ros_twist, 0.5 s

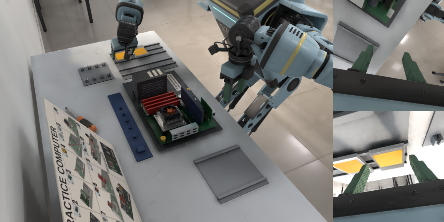R 538 -272 49, 0 -58 -81, 100 1 0, 82. L 345 348 181, 0 0 -100, -94 -35 0, 60. Base. Camera 811 910 732, -29 -69 -66, -92 40 -2

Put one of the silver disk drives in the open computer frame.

right_twist: {linear: {x: 0.001, y: -0.011, z: -0.015}, angular: {x: 0.01, y: -0.01, z: 0.00}}
right_gripper: {position: 0.080}
left_twist: {linear: {x: 0.000, y: 0.000, z: 0.000}, angular: {x: 0.00, y: 0.00, z: 0.00}}
left_gripper: {position: 0.060}
cmd_vel: {linear: {x: 0.000, y: 0.000}, angular: {z: 0.000}}
